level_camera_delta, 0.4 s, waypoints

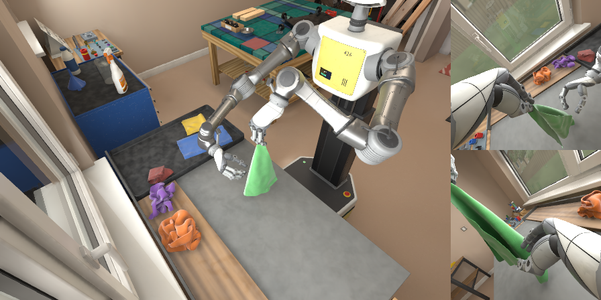R 17 899 752, 92 32 -20, -21 0 -98, 26, tips 15 30 134, 25 72 136, 6 72 135, -11 72 131. L 79 660 689, 1 100 0, 81 -1 59, 0, tips 17 -42 135, 26 -54 136, 7 -54 136, -11 -51 132. Base. Camera 1061, -5 72 70, 100 7 0

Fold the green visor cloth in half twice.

R506501500500500501501t500500500i501500499m500500500r500501500 L500500501499500501500t503476491i495513494m499506496 B500500500
